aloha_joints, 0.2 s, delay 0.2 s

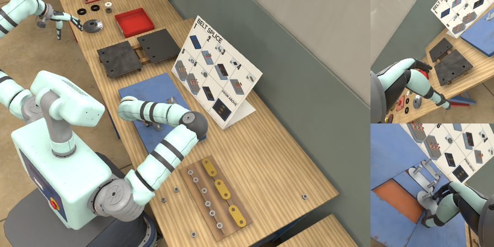R joints 117 32 -92 118 108 -116 173, 441 4 878, 0 0 -100, 93 -38 0, 18, tips 13 17 91, 14 59 91, 5 37 58. L joints 94 127 -61 104 142 -83 20, 420 483 1102, 0 0 -100, -99 17 0, 81, tips 13 10 103, 18 -89 104, 3 -90 105. Torso joints 155. Base. Camera 32 -542 1887, 41 38 -83, 68 -73 0
[1.636, 2.218, -1.071, 1.813, 2.485, -1.450, 0.342, 1.00, 0.013, 0.010, 0.103, 0.018, -0.089, 0.104, 0.003, -0.090, 0.105, 2.042, 0.555, -1.607, 2.058, 1.886, -2.017, 3.012, 0.23, 0.013, 0.017, 0.091, 0.014, 0.059, 0.091, 0.005, 0.037, 0.058, 0.155, 0.000, 0.000, 0.000]

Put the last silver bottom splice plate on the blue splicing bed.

[1.636, 2.219, -1.072, 1.814, 2.486, -1.450, 0.341, 1.00, 0.013, 0.010, 0.103, 0.018, -0.089, 0.104, 0.003, -0.090, 0.105, 2.075, 0.565, -1.593, 2.056, 1.924, -2.018, 2.997, 0.03, 0.013, 0.020, 0.090, 0.014, 0.055, 0.090, 0.005, 0.037, 0.056, 0.154, 0.000, 0.000, 0.000]
